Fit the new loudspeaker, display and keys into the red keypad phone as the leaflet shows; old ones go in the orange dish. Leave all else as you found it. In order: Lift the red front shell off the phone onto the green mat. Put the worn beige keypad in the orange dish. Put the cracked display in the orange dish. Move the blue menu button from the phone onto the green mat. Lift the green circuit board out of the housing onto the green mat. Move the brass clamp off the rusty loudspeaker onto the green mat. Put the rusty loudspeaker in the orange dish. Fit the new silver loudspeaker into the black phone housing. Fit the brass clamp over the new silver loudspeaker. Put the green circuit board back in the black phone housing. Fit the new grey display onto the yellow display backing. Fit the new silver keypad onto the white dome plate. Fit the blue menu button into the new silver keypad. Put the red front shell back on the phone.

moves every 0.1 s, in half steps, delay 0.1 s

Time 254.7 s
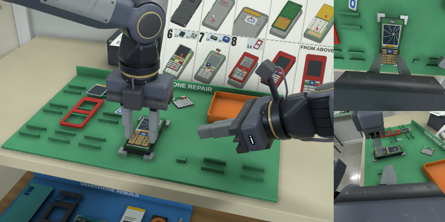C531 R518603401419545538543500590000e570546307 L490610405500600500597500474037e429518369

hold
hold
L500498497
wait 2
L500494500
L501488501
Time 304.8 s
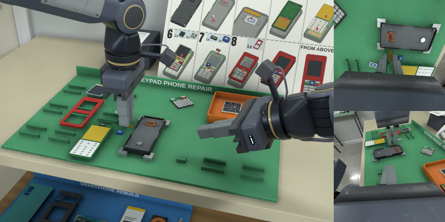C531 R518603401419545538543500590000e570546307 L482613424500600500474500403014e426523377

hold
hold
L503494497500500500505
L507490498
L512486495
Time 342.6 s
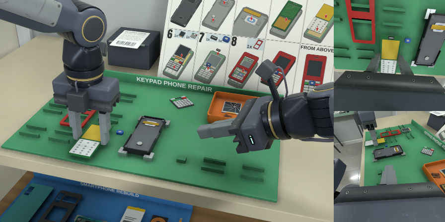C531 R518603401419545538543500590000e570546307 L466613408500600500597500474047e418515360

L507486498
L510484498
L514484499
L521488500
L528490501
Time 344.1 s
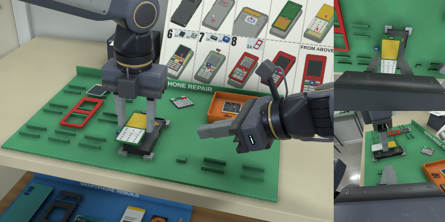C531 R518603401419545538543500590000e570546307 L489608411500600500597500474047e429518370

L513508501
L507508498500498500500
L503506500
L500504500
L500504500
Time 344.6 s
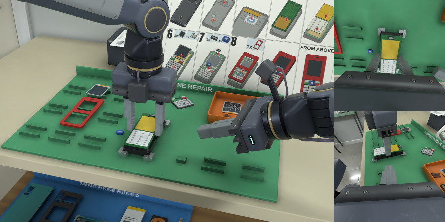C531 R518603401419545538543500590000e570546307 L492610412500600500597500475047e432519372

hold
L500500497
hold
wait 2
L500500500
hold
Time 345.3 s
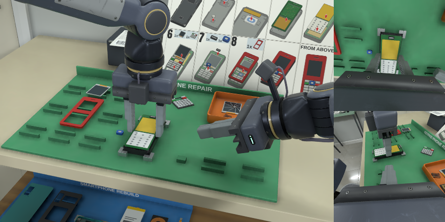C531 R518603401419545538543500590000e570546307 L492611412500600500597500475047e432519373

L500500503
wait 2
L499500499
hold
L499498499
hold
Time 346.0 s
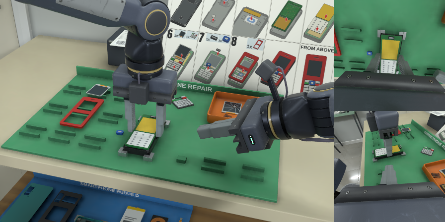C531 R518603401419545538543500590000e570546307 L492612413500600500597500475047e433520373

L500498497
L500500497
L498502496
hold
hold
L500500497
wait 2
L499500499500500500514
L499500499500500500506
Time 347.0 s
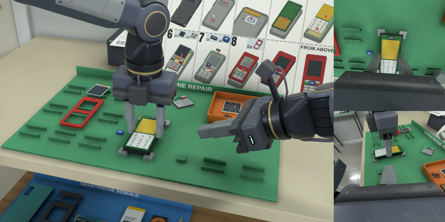C531 R518603401419545538543500590000e570546307 L492612412500600500597500475047e433520373

hold
hold
L500498497500500500494
hold
hold
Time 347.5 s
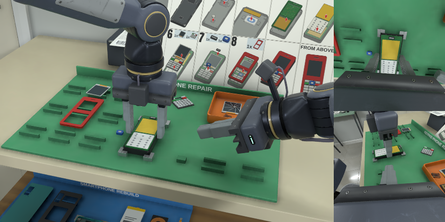C531 R518603401419545538543500590000e570546307 L492612412500600500597500475053e433520373

hold
hold
L499492499
L499486499
L501480499500500500503
L501476499
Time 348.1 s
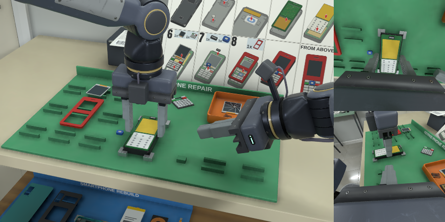C531 R518603401419545538543500590000e570546307 L492611412500600500597500475055e432519373

L500482500
L499492499501500499496
hold
L500500497500500500500
hold
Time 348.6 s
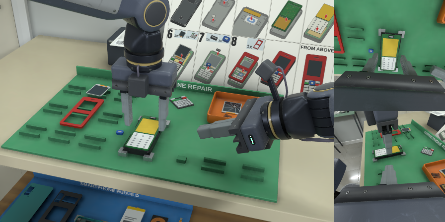C531 R518603401419545538543500590000e570546307 L492608412501600500597499475054e432519372

hold
hold
L496494502500502500494
L492492509
L485490516
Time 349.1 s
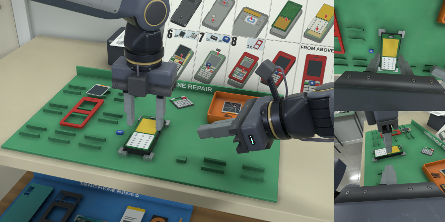C531 R518603401419545538543500590000e570546307 L492607413500600500597500474048e432519372

L479488524
L475488534500502500500
L470490543e491510516
L462494555500502500500
L455494562501504501500
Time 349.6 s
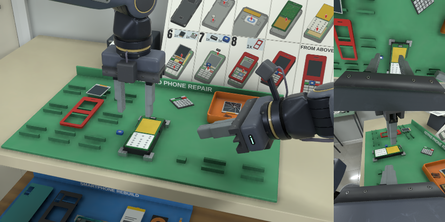C531 R518603401419545538543500590000e570546307 L486605422500600499596499473048e430520373

L453494571
L452492575500504500500
L452494575
L453498571
L455504565503502500500
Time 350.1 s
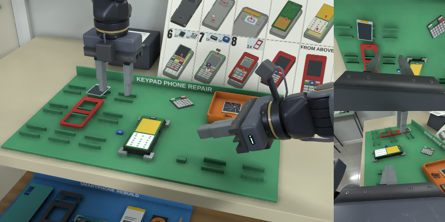C531 R518603401419545538543500590000e570546307 L473604441500600499595499470048e429524379

L458508556503504500500
L463510547501504501500
L471512536500504500500
L479514527
L485514519501502501500
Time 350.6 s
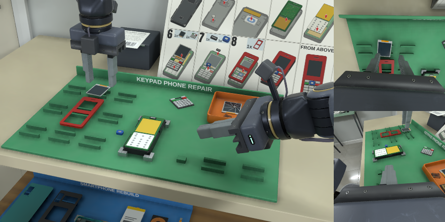C531 R518603401419545538543500590000e570546307 L464607454501600499594499467048e429529386

L492512512501502501500
L495512506
L497512503500502500500
L500510500500504500500
L500506497
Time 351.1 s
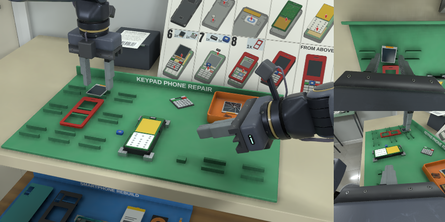C531 R518603401419545538543500590000e570546307 L462611457500600499594500465048e429532389

L498502496
L499500499
hold
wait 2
L500500497
L500502497
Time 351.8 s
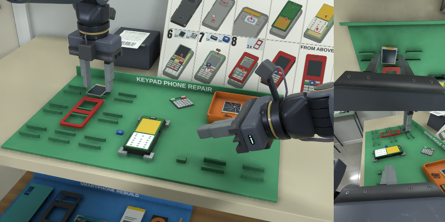C531 R518603401419545538543500590000e570546307 L462612457500600500593500464048e429532389

L499504499
hold
L500502500
L500504500
hold
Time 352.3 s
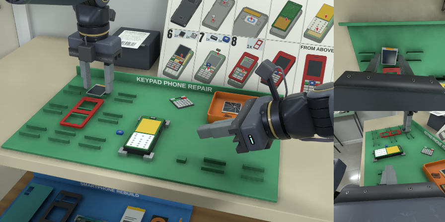C531 R518603401419545538543500590000e570546307 L462613458500600500593500464048e429532390

hold
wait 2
L498498496
hold
L500498497
hold
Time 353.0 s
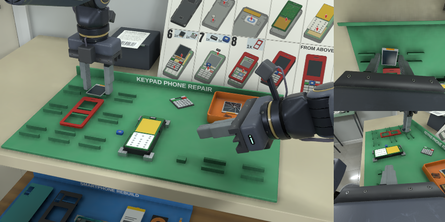C531 R518603401419545538543500590000e570546307 L462613458500600500593500464048e429532390

hold
L500498497503500500496
hold
L500498497500500500496
hold
L500498497500500500496
hold
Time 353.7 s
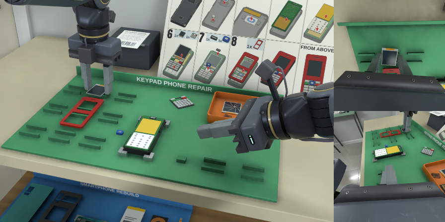C531 R518603401419545538543500590000e570546307 L462614458500600500593500464044e429532390

L500498497500500500496
hold
L500498497500500500496
L500498497500500500505
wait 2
L500496497
L500494497
L500492500
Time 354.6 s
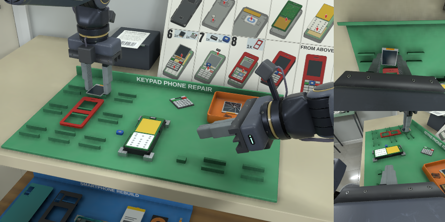C531 R518603401419545538543500590000e570546307 L462613457500600500593500464039e429532390

L500492500
L501492499
L500490497
L501490496500504500500
L501490496500506500500
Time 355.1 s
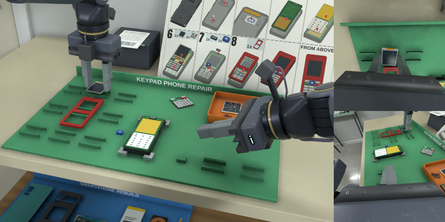C531 R518603401419545538543500590000e570546307 L462612458500600500593500464039e429532389

L504490496501512501500
L504488496501518501500
L504488493500524500500
L504488490500530500500
L505490488500534500500
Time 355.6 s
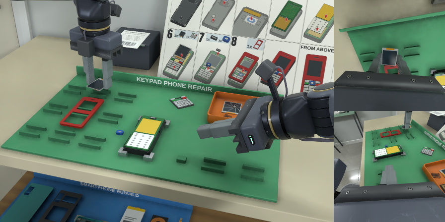C531 R518603401419545538543500590000e570546307 L463609457500600500587500450039e428531389

L505488488500538500500
L508488488500538500500
L511488485500536500500
L512488484500536500500
L512488481500538500500
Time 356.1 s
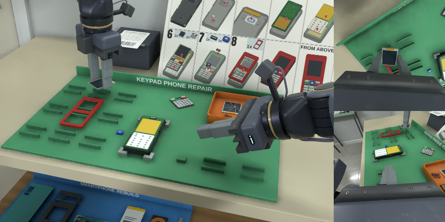C531 R518603401419545538543500590000e570546307 L465607454500600500565500424039e427530387

L514488478500538500500
L517488478500538500500
L517488478500538500500
L519488476500538500500
L518490473500538500500
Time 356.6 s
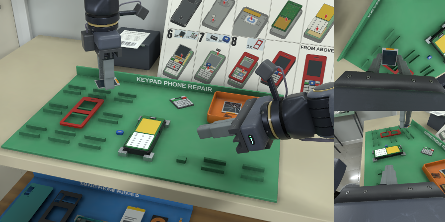C531 R518603401419545538543500590000e570546307 L469604449500600500534500406039e426528385

L521494471500538500500
L524494470500538500500
L525496469500536500500e494500497
L527496467499538499500
L524496468499538499500
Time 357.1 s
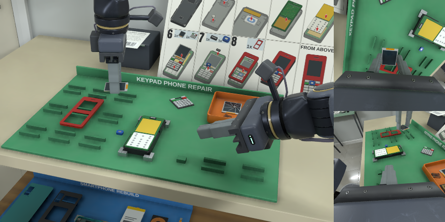C531 R518603401419545538543500590000e570546307 L475603441500600500500500400039e425527383

L525496466500538500500
L525498466500538500500
L525498466500538500500
L524498468500536500500
L524500468501536499500
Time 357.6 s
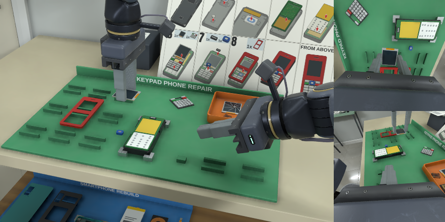C531 R518603401419545538543500590000e570546307 L482603433500600500466500406039e425526382

L524502468501538499500
L522502469500538500500
L523502472500538500500
L518504473500538500500
L517504475500538500500
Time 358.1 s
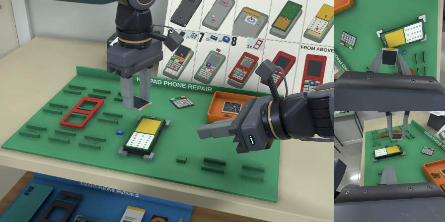C531 R518603401419545538543500590000e570546307 L488604426500600500436500423039e426525381

L513502477500538500500
L510502480500538500500
L509502484500538500500
L508506485500538500500
L508508485500538500500
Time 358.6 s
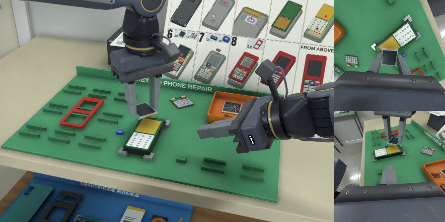C531 R518603401419545538543500590000e570546307 L491605421500600500413500450039e426526381

L508508488500538500500
L507506493500538500500
L504504493500538500500
L504504493501538499500
L503504494501536499500
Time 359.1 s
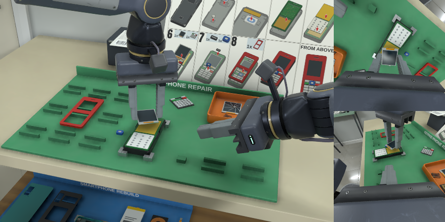C531 R518603401419545538543500590000e570546307 L493607419500600500401500483039e426527383

L503504494500536500500
L501506496500536500500
L501506496500534500500
L500504494500528500500
L500504494500522500500
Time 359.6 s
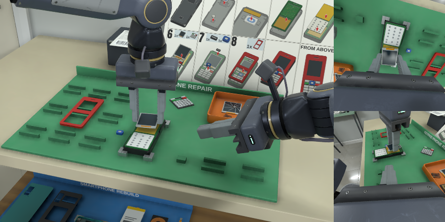C531 R518603401419545538543500590000e570546307 L493609418500600500401500516039e425528384

L501502496500516500500
L500502497500510500500
L500502497
L500504497
hold
